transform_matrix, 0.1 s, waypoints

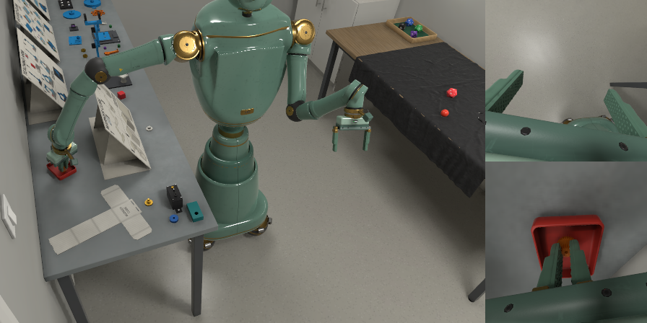R 49 -755 26, -19 -15 -97, 60 -80 0, 12. L 504 272 263, 46 -12 -88, -25 -97 0, 110. Base. Camera 1377 -618 1280, -64 32 -70, 37 92 9
right matrix: 0.777 0.600 -0.192 0.049 0.581 -0.800 -0.148 -0.755 -0.242 0.004 -0.970 0.026; gripper: 0.012
left matrix: 0.853 -0.252 0.457 0.504 -0.223 -0.968 -0.118 0.272 0.472 -0.002 -0.882 0.263; gripper: 0.110
base: 0.000 0.000 0.000

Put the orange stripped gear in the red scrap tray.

right matrix: 0.783 0.592 -0.191 0.050 0.576 -0.806 -0.138 -0.755 -0.236 -0.002 -0.972 0.025; gripper: 0.027
left matrix: 0.858 -0.253 0.447 0.504 -0.225 -0.968 -0.114 0.272 0.462 -0.003 -0.887 0.263
base: 0.000 0.000 0.001
